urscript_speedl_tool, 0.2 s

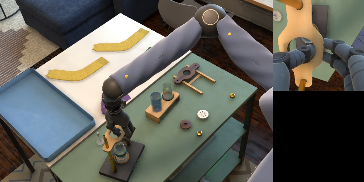R -219 1343 974, 2 100 1, 90 -1 -43, 6, tips 0 -14 176, 15 14 178, -15 15 177. Camera 1576, -8 73 67, 99 11 0

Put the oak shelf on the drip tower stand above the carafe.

speedl(in_tool([-0.001, 0.000, 0.023, 0.00, 0.00, 0.00]), a=5)
rq_move(255)
set_thumb([0.000, 0.000, 0.000])
set_index([0.000, 0.000, 0.000])
set_middle([0.000, 0.000, 0.000])
